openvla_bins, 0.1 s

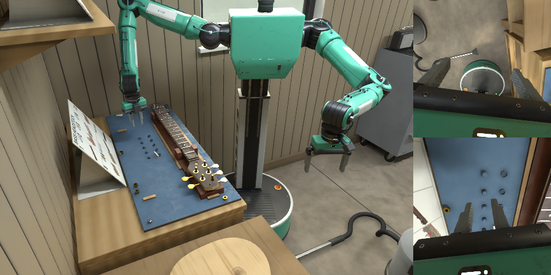R -343 -71 1479, 3 85 52, 83 -31 46, 32. L 403 105 1028, 2 85 53, -100 2 1, 110. Base. Camera 833, -2 -85 -52

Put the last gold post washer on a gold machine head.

120 119 143 128 145 138 74 128 128 128 128 128 128 255 128 128 128
